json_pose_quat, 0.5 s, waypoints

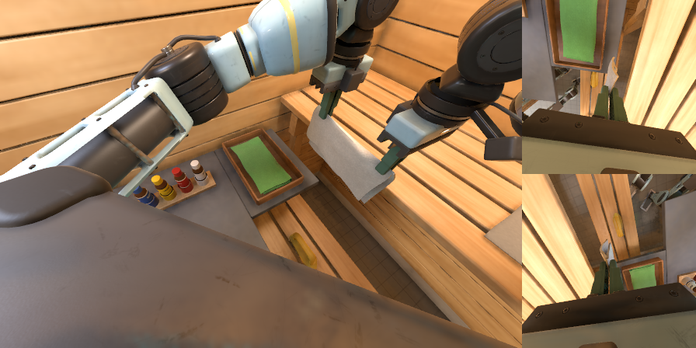R 447 -133 1068, 0 0 -100, -71 70 0, 5. L 581 1 1068, 0 0 -100, 71 -71 0, 5. Base. Head 20 54. Camera 166 25 1336, 55 20 -81, 34 -94 0
{"right": {"position": [0.447, -0.133, 1.068], "rotation": [0.001, 0.386, -0.923, 0.000], "gripper": 0.005}, "left": {"position": [0.581, 0.001, 1.068], "rotation": [0.000, 0.924, 0.382, 0.001], "gripper": 0.005}, "base": [0.000, 0.000, 0.000], "head": [0.349, 0.951]}

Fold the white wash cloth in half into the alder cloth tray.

{"right": {"position": [0.444, -0.112, 1.061], "rotation": [-0.004, 0.386, -0.923, 0.000], "gripper": 0.000}, "left": {"position": [0.578, 0.024, 1.063], "gripper": 0.004}}
